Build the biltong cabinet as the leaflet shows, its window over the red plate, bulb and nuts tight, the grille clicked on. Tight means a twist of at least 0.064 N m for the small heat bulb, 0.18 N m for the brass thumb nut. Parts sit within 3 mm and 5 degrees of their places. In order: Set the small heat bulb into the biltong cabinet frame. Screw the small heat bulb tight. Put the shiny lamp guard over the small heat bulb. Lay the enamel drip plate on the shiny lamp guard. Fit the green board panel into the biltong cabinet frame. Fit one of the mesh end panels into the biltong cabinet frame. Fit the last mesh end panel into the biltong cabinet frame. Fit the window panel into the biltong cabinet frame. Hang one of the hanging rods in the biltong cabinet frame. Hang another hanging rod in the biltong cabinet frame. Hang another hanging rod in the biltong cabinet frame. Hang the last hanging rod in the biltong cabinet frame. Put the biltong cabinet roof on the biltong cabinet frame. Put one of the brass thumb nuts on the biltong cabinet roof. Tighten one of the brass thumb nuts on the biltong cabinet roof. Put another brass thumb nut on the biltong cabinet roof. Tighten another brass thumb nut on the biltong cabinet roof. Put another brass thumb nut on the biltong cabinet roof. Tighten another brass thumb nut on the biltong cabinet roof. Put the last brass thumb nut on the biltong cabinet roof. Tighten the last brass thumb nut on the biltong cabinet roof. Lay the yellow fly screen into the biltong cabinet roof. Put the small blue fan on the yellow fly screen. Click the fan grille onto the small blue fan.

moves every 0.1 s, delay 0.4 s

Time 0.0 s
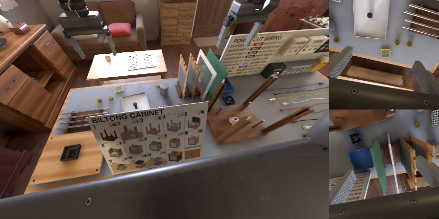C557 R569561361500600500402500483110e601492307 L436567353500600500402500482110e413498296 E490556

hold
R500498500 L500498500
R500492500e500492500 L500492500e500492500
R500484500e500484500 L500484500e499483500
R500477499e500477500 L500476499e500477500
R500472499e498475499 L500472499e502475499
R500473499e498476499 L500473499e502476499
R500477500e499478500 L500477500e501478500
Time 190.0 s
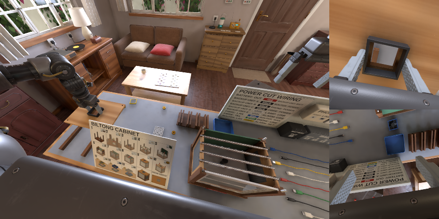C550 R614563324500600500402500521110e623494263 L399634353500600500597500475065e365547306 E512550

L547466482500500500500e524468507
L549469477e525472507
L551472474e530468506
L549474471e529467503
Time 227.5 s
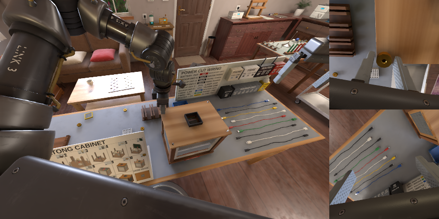C550 R614563324500600500402500521110e623495263 L499612336500600500512500401034e444513331 E512550

L499500500500442500500
L500500500500441500500
L500500500500443500500
L500500500500442501500
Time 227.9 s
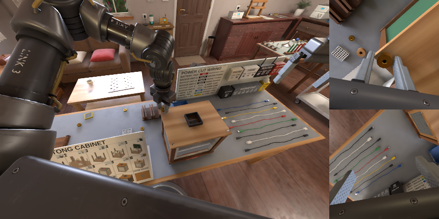C550 R614563324500600500402500521110e623495263 L499612336500600500582500443034e443516332 E512550

L499500500500443501500e500505502
L500500500500443500500
L499500500500443500500e499500500
L500501499500442500500e501496498
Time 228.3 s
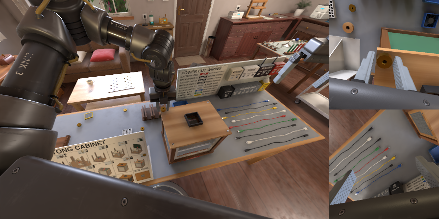C550 R614563324500600500402500521110e623495263 L499612336501600500597500523034e442519334 E512550

L500500499500445500500
L500500499500466500500
L500500500500486500500
hold
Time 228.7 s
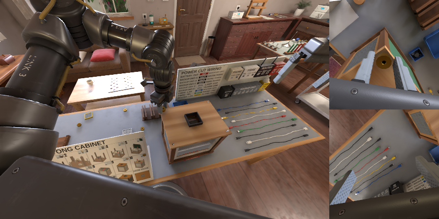C550 R614563324500600500402500521110e623495263 L499612336500600500549500587034e441521335 E512550

hold
L500499500500524500478
L500499500500547500500e502491497
L500500500500557500500
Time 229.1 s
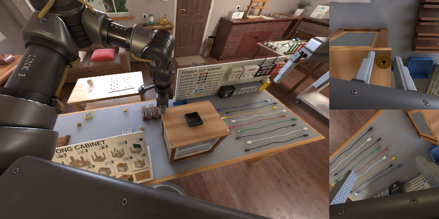C550 R614563324500600500402500521110e623494263 L499612336500600500498500600034e441521335 E512550

L499500500500558500500
L499500500500558500500e502492496
L499500500500558500500
L499500500500558500500
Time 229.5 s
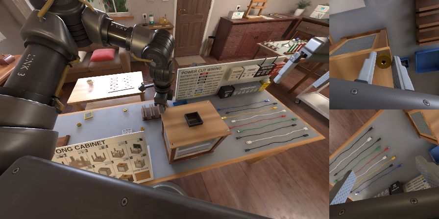C550 R614563324500600500402500521110e623494263 L499612336500600500530500595025e442520334 E512550

L499500500500557500500e503490495
L499500500500558500500
L499500500500558500500
L499500500500558500500
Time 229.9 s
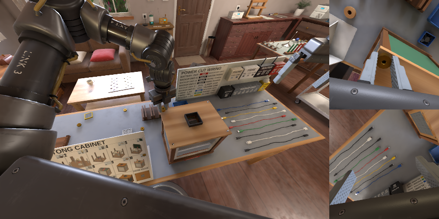C550 R614563324500600500402500521110e623495263 L499612336500600500591500541024e443517333 E512550

L498500500500557500500e503491495
L498499500500558500500
L498499500500558500500
L498499500500558500500e504491495
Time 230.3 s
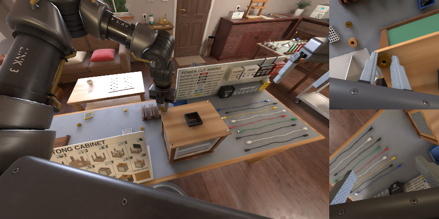C550 R614563324500600500402500521110e623494263 L499612337500600500591500460024e444513331 E512550

L498499500500558500500
L498499500500558500500
L498499500500558500500e505491494
L498499500500558500500
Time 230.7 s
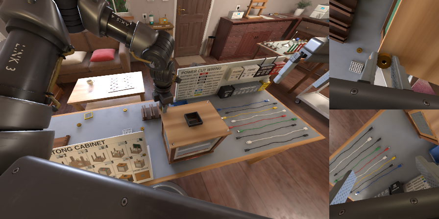C550 R614563324500600500402500521110e622494263 L499612336500600500531500405024e445510329 E512550

L498500501500558500500e498500500
L498500500500558500500
L498500500500550500515
L498500500500512500511
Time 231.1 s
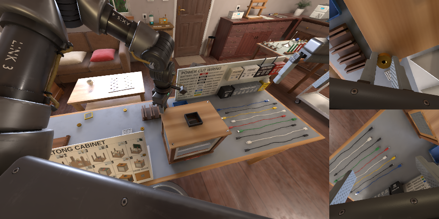C550 R614563324500600500402500521110e623495263 L499612336500600500451500413024e448507327 E512550

L500500500500469500500
L501500500500447500500
L500500501500442500500e496507505
L500500501500442500500
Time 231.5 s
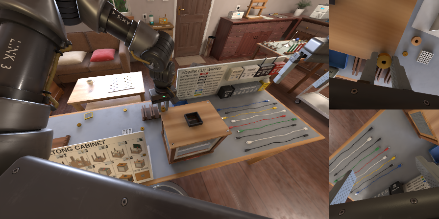C550 R614563324500600500402500521110e623494263 L499612336500600500403500475029e448506326 E512550

L500500500500441500500
L500500500500442500500
L500500500500442500500e497506503
L500500500500442500500
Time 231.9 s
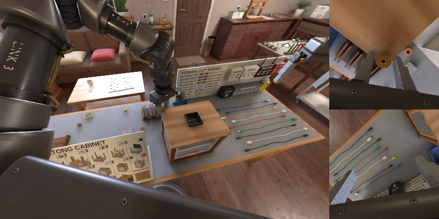C550 R614563324500600500402500521110e623494263 L499612336500600500434500425035e447509328 E512550

L500499500501442500500
L500500500500442500500
L500500500500443500500
L499500501500442500500e498506503
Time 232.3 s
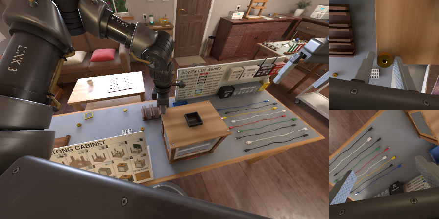C550 R614563324500600500402500521110e623495263 L499612336500600500512500401035e445512330 E512550

L499499501500443500500
L499500500500442500500
L499500499500443500500
L499500499500442500500e499505502
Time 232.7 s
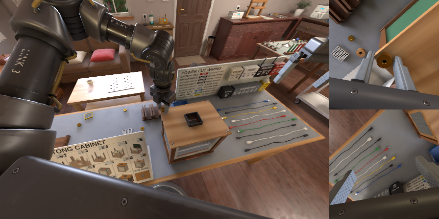C550 R614563324500600500402500521110e623494263 L499612336500600500582500443035e443516332 E512550

L500500499500443500500
L500500500500442500500
L500500500500442500500
L500500500500441500500e501501500
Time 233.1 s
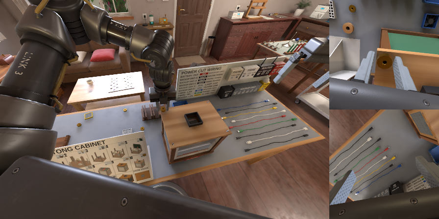C550 R614563324500600500402500521110e623494263 L499612337500600500597500523035e442519334 E512550

L500501499500442500500e503495498
L500500499500442500500
L500500499499442500500e499505502
L500500500499442500500e499503501
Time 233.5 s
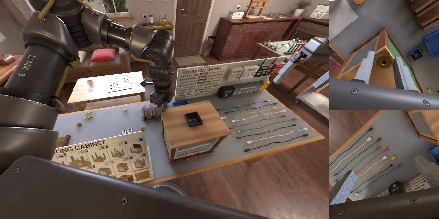C550 R614563324500600500402500521110e623494263 L499612336500600501549499587035e441522335 E512550

L500500500500446500500e501495498
L500500500501466500500
L500499499500486500500
hold
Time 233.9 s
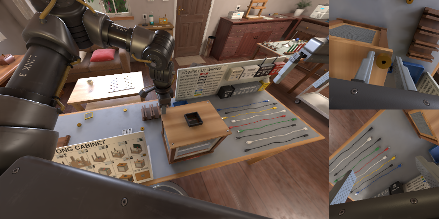C550 R614563324500600500402500521110e623495263 L499612336500600500468500595035e441522335 E512550

hold
hold
hold
L500500500500523500478
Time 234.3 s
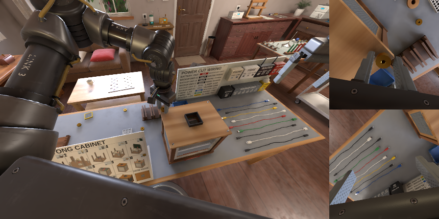C550 R614563324500600500402500521110e623494263 L499612336500600500425500566035e442521335 E512550

L500500500500547500500e501492497
L500500500500558500500
L499500501500557500500
L499500501500558500500e502491496
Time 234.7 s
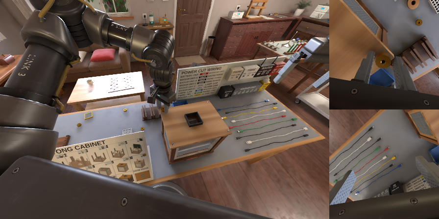C550 R614563324500600500402500521110e623494263 L499612336500600500425500566035e442521334 E512550

L499500501500558500500
L499500501500558500500
L500500501500558500500e504491495
L500500500500559500500
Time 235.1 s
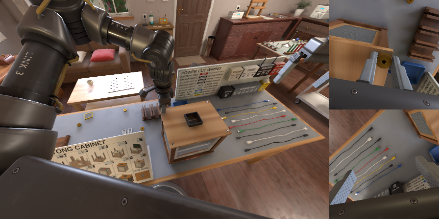C550 R614563324500600500402500521110e623495263 L499612336500600500489500599026e442518334 E512550

L499500500500559500500
L499500500500558500500e503491496
L499500500500557500500
L499500500500558500500
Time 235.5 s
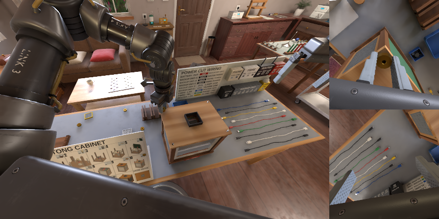C550 R614563324500600500402500521110e623494263 L499612336500600500566500575025e443515332 E512550

L499500501500558500500e504491494
L499500501500558500500
L499500501500558500500
L499500501500558500500e504491495
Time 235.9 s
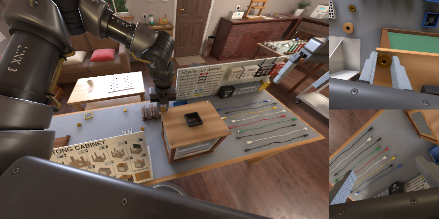C550 R614563324500600500402500521110e623495263 L499612336500600500600500501025e445512330 E512550

L499499501500557500500
L499499501500558500500e500498499
L500499500500557500500
L500499500500557500500
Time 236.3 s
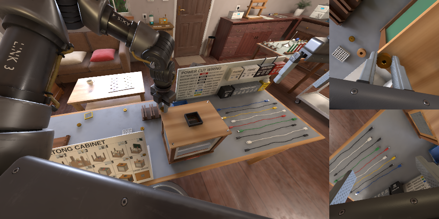C550 R614563324500600500402500521110e623494263 L499612337500600500567500426025e447508328 E512550

L499499500500558500500e498501501
L499499500500558500500
L500499500500557500500
L500499500500558500500
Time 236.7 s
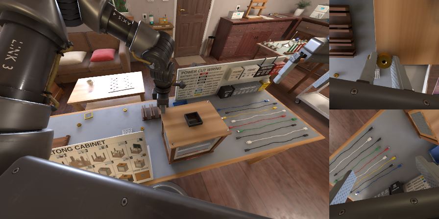C550 R614563324500600500402500521110e623494263 L499612336499600500490500401025e448507327 E512550

L500499500500550500514
L500499500500513500509
L500499500500471500500e498502502
L500499500500449500500
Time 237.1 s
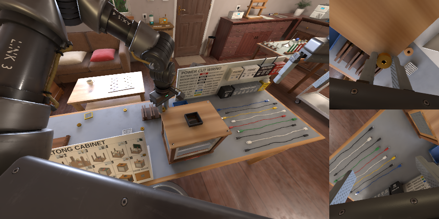C550 R614563324500600500402500521110e623494263 L499612336500600500419500441025e448506326 E512550

L499500500500445500500
L500500501500444500500
L500500502500444500500e496507504
L500500501500444500500
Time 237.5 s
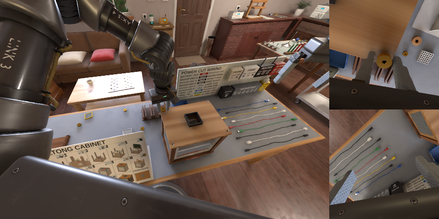C550 R614563324500600500402500521110e623495263 L500612336500600500409500458034e449506326 E512550

L499500499500444500500
L500500499500444500500e496507504
L500500500500445500500
L500500500500445500500
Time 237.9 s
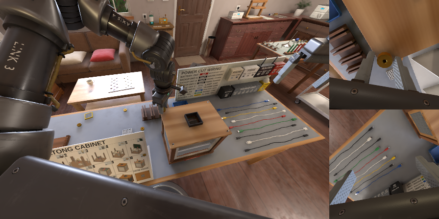C550 R614563324500600500402500521110e623495263 L500612336500600500466500406034e447509328 E512550

L500501500500444500500
L499501500500445500500e497506504
L499501500500445500500
L499500500501444500500
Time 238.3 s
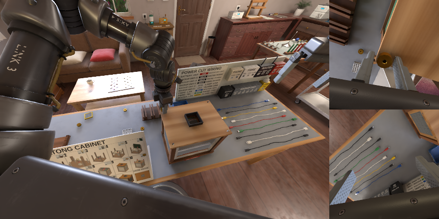C550 R614563324500600500402500521110e623494263 L499612336500600500545500411034e445512330 E512550

L499500500500444500500
L499499500500444500500e498505502
L499499500500444500500
L500500499500445500500
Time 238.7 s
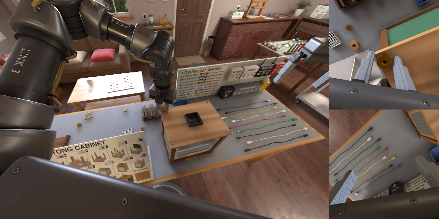C550 R614563324500600500402500521110e623495263 L499612336500600500595500470034e443515332 E512550

L500500499500449500500
L500500500500466500500
hold
hold
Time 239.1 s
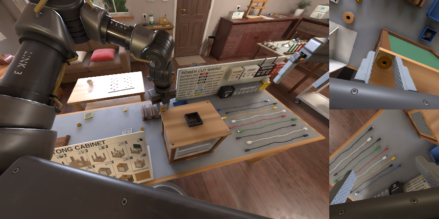C550 R614563324500600500402500521110e623494263 L499612337500600500587500549034e442518333 E512550

hold
L500500500500522500478e502495498
L500500500500544500500
L500499500500553500500
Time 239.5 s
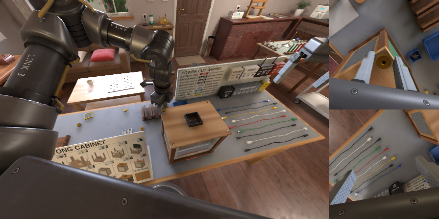C550 R614563324500600500402500521110e623494263 L499612336500600500553499585034e441521334 E512550

L500499499500554500500e503492496
L500499499500554500500
L499499499500555501500
L499499498500555501500e505490495
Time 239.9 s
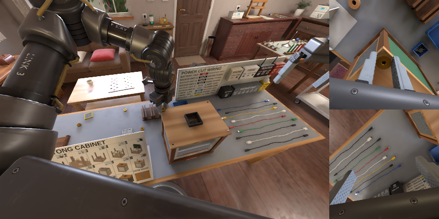C550 R614563324500600500402500521110e623495263 L499612337500600500576500565025e442519334 E512550

L499499498500555500500
L499499498500555500500
L499499499500555500500
L499499499500555500500e505490495
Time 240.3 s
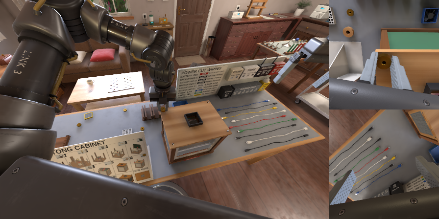C550 R614563324500600500402500521110e623494263 L499612337500600500600500492024e443517332 E512550

L499500499500496500500
L499500500500474500500
hold
hold
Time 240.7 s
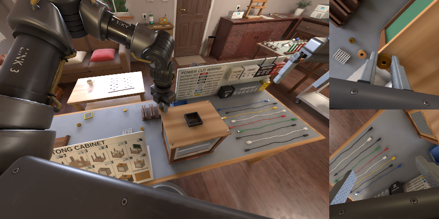C550 R614563324500600500402500521110e622494263 L500612336500600500565500424024e444514331 E512550

hold
L500500500500504500500
L500500499500509500500
L500500499500509500500
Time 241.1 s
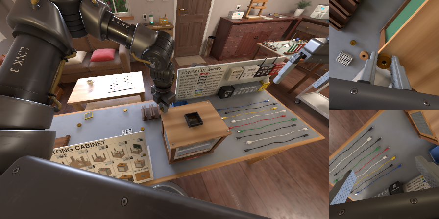C550 R614564324500600500402500521110e623495263 L500612336500600500567500426024e445513331 E512550

hold
hold
hold
hold
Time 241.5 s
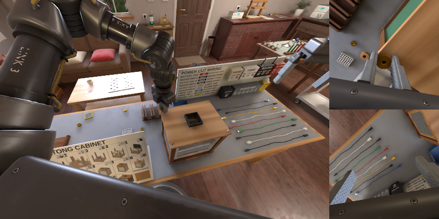C550 R614564324500600500402500521110e623495263 L500612336500600500563500423024e445513331 E512550

L500500500500502500514
hold
hold
hold
hold
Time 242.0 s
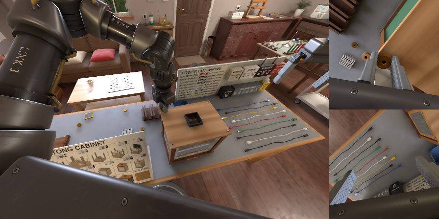C550 R614564324500600500402500521110e623495263 L500612336500600500561500421024e445513331 E512550

hold
L499491500
L498482500
L489481501500499500500
L477486502500498500500
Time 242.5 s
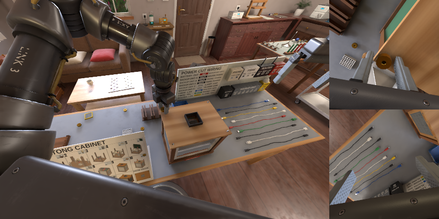C550 R614563324500600500402500521110e623495263 L500613336500600500559500420038e445513331 E512550

L459492504500495500500
L445498504500491500504
L437505504500486500500e443504494
L436511505500481500500e443509492
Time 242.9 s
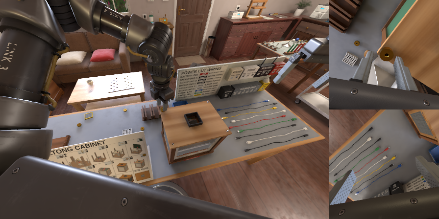C550 R614564324500600500402500521110e623495263 L497607337500600500560500420038e442510329 E512550

L438518505500478500500e446515492
L440524505499478500500e444527493
L441526504499478501500e445535493
L442527504500478501500e448531488
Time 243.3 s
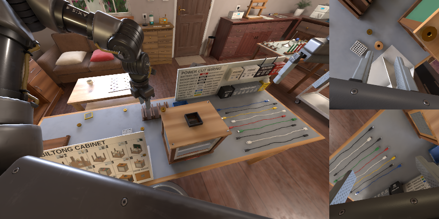C550 R614563324500600500402500521110e623495263 L474607339501600500572500430042e422509327 E512550

L441528505501478501500
L441528505500478501500
L442525506500478500500e457530477
L441525507500478500500e458532474
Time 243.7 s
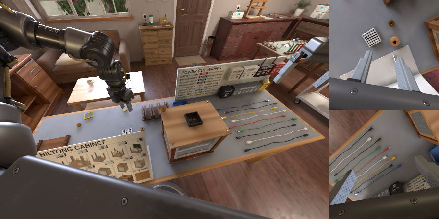C550 R614563324500600500402500521110e623494263 L449616341501600499590499457042e398520324 E512550

L441525507501478500500
L438527506501478501500
L437527505500478501500
L440526505500479501500e477526476
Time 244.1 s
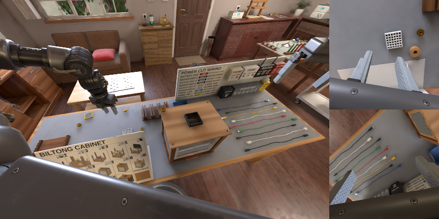C550 R614563324500600500402500521110e623494263 L424628343501600499599499488042e378532316 E512550

L442526505501478501500e480525477
L442526504501478501500e483523479
L442526504500478500500
L442525506500479500500
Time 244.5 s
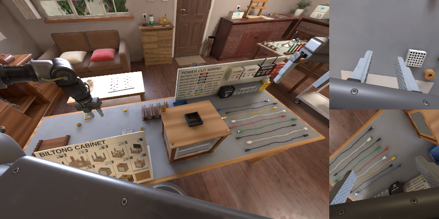C550 R614563324500600500402500521110e623494263 L398639346501600499598500520042e364543304 E512550

L442524509501481501500
L442524510501484501500
L447522508501489500500
L456520506501493500500e505518509
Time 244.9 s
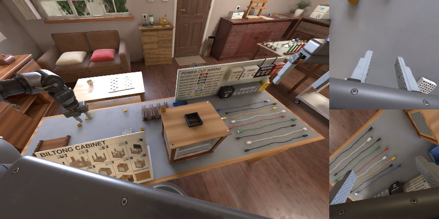C550 R614564324500600500402500521110e623495263 L374651347501600499587500550042e358554296 E512550

L473518504
L488518503
L498510503
L501504502
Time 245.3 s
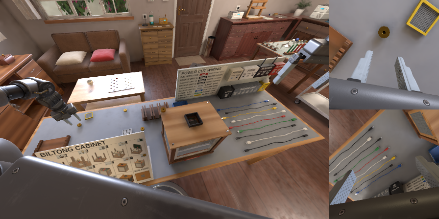C550 R614564324500600500402500521110e623495263 L350660350501600499574500567042e358559297 E512550

hold
L500500500
L500501500
L500505502500501500500
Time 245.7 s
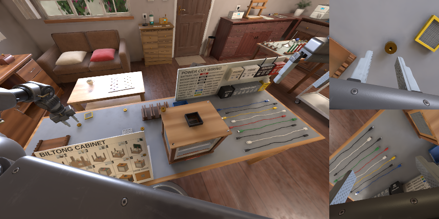C550 R614563324500600500402500521110e623494263 L345666351500600500574500568042e360563300 E512550

L502509505
L502511507500502500500
L503511508500502500500
L502512506500502501500
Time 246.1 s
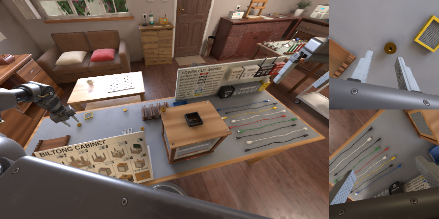C550 R614563324500600500402500521110e623494263 L345666351500600500574500568042e360564300 E512550

L502514505
L500514503
L501513501
L500508500
